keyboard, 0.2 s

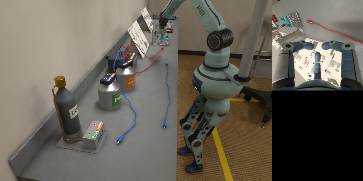R 229 510 1759, 2 79 61, -74 42 -53, 25, tips 0 -20 133, 18 10 133, -17 10 132. Base. Camera 1516, 0 53 85, 100 -1 0

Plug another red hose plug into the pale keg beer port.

> d12 f34 w47 k1 q5 l10 x1
